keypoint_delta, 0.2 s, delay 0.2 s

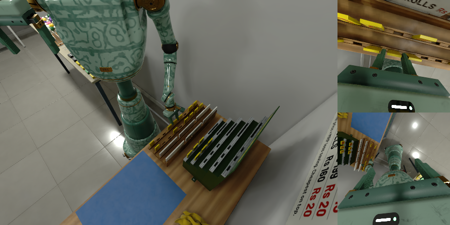R -389 244 400, 0 100 0, -100 0 3, 110. L 12 902 563, 18 97 -17, -69 0 -72, 43. Base. Camera 959, -3 82 57, 100 3 0

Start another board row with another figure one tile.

R500500500 L500500500526500527475500473 B500500500
